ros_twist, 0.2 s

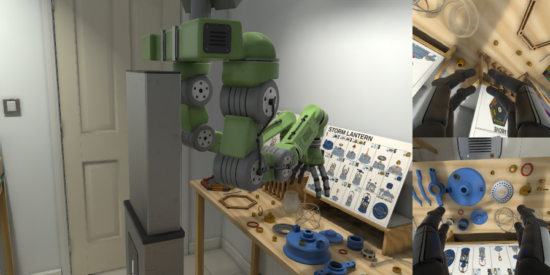R 459 5 1015, 0 0 -100, 0 100 0, 126, tips 18 -74 147, 18 74 147, -18 74 147, -18 -74 147. L 607 329 969, 21 16 -96, -60 80 0, 20, tips 18 19 146, 18 -17 145, -18 -18 145, -18 18 145. Base. Camera -345 -928 1431, 39 90 -20, 92 -39 2

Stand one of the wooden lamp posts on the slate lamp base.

right_twist: {linear: {x: 0.000, y: 0.000, z: 0.000}, angular: {x: 0.00, y: 0.00, z: 0.00}}
right_gripper: {position: 0.126}
right_thumb: {thumb_x: 0.000, thumb_y: 0.000, thumb_z: 0.000}
right_index: {index_x: 0.000, index_y: 0.000, index_z: 0.000}
right_middle: {middle_x: 0.000, middle_y: 0.000, middle_z: 0.000}
right_ring: {ring_x: 0.000, ring_y: 0.000, ring_z: 0.000}
left_twist: {linear: {x: 0.009, y: -0.003, z: -0.077}, angular: {x: 0.00, y: 0.00, z: 0.00}}
left_gripper: {position: 0.020}
left_thumb: {thumb_x: 0.000, thumb_y: 0.021, thumb_z: 0.011}
left_index: {index_x: 0.000, index_y: -0.031, index_z: 0.013}
left_middle: {middle_x: 0.000, middle_y: -0.033, middle_z: 0.013}
left_ring: {ring_x: 0.000, ring_y: 0.029, ring_z: 0.013}
cmd_vel: {linear: {x: 0.000, y: 0.000}, angular: {z: 0.00}}
